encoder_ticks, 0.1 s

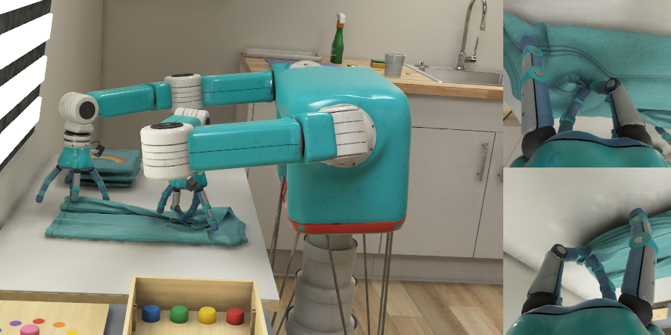R joints 88 15 -68 42 85 -82 -64, 603 -43 771, 2 10 -99, -29 95 9, 0, tips 0 -7 120, 75 0 122, 0 6 119, -76 0 121. L joints 84 32 -76 116 -98 88 153, 339 46 776, 0 1 -100, 62 79 0, 0, tips 0 7 121, 83 0 119, 0 -4 118, -75 0 122. Torso joints 311. Base. Camera 297 1572 1343, -6 -96 -28, -100 4 8
3046,2221,1269,2528,3011,1112,1321,0,0,-7,120,75,0,122,0,6,119,-76,0,121,3005,2408,1179,3373,931,3048,3791,0,0,7,121,83,0,119,0,-4,118,-75,0,122,311,0,0,2048

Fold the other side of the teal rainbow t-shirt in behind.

3043,2234,1263,2543,3005,1100,1324,0,0,14,103,75,0,122,0,-23,92,-76,0,121,3005,2408,1179,3373,932,3048,3791,0,0,-17,102,85,0,117,0,25,92,-75,0,122,311,0,0,2048
